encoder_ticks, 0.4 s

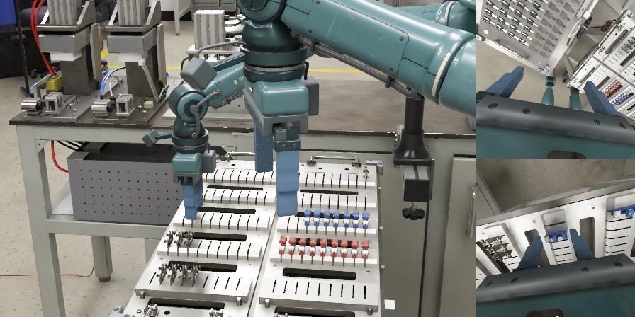R joints 86 40 -114 53 -75 67 30, 573 -379 837, -1 0 -100, -32 -95 0, 50. L joints 101 31 -81 77 -84 106 -133, 531 174 1118, 0 0 -100, 0 -100 0, 110. Torso joints 411. Base. Camera 681 889 1432, -14 -92 -37, -99 16 -2
3023,2500,748,2650,1191,2811,2384,50,3197,2401,1123,2920,1093,3255,537,110,411,0,0,2048

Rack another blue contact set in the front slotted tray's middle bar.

3018,2498,749,2644,1190,2806,2382,50,3197,2401,1123,2920,1093,3255,537,110,411,0,0,2048
